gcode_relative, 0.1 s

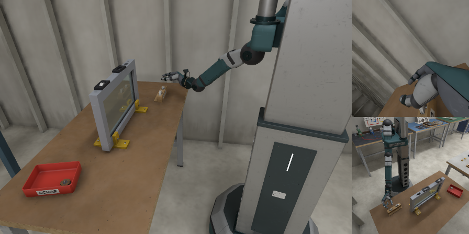R 280 699 834, -29 95 -9, 96 29 0, 20, tips 15 22 124, 15 71 125, 6 44 74. Base. Camera -859 137 1343, 78 33 -53, 38 -92 -2

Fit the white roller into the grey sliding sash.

G91 G1 X-0.5 Y0.2 Z-8.0 A0.0 B0.0 C0.0 S20.5
